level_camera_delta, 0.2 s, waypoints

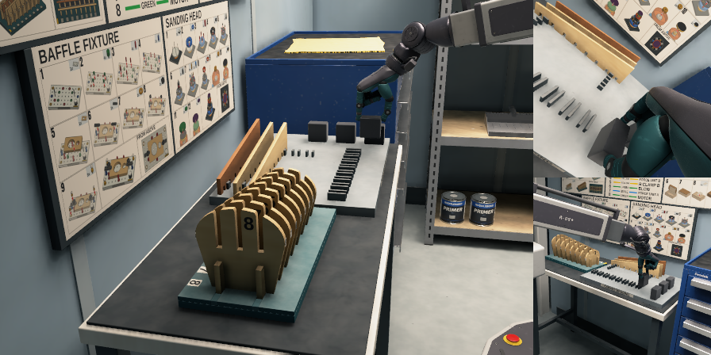R 261 398 1454, 0 100 0, -97 0 26, 25, tips 14 16 122, 16 80 123, 7 33 70, -8 29 64, -17 31 56. Base. Camera 518, -1 36 93, 100 4 0

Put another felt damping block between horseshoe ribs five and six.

R478485464500500500485t502515497i500487499m500500500r499500499l501500500 B500500500
